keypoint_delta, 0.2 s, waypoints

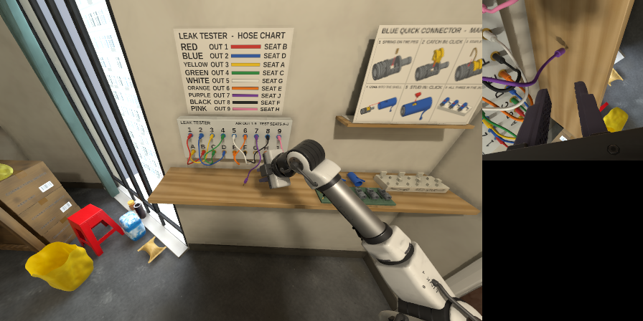R 73 352 454, -33 71 62, 18 69 -70, 27. Base. Camera 1365, 0 54 84, 100 0 0

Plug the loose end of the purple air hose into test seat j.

R505539496502471530466508474 B500500500
